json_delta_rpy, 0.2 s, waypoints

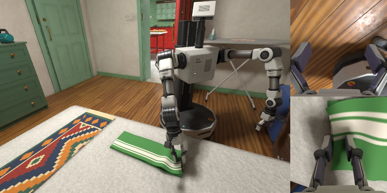R 684 -528 545, 36 7 -93, -63 -71 -31, 25. L 563 249 407, 0 0 -100, 0 -100 0, 96. Camera 1101 -828 1122, -85 29 -45, 33 94 -3

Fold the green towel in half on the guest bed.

{"right": {"position": {"x": -2.9, "y": -1.6, "z": -2.0}, "rotation": {"roll": 4.1, "pitch": -3.6, "yaw": 1.4}, "grip": 0.24}, "left": {"position": {"x": -0.2, "y": -0.1, "z": 0.3}}}
